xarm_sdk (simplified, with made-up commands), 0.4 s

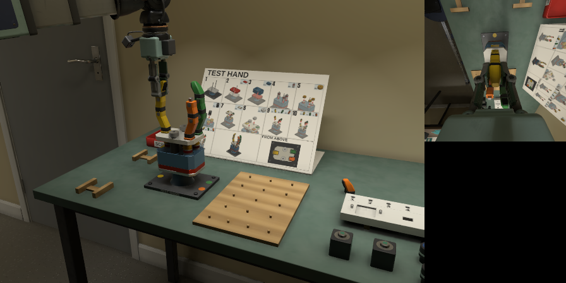R 570 -288 263, 0 0 -100, 100 2 0, 21. Base. Camera -176 -850 456, 82 45 -35, 47 -88 -2
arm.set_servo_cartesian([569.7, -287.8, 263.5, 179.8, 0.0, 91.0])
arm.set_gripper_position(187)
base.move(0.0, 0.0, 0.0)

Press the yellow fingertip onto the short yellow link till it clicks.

arm.set_servo_cartesian([570.6, -287.7, 262.4, 179.8, 0.0, 91.0])
arm.set_gripper_position(320)
base.move(0.0, 0.1, 0.0)
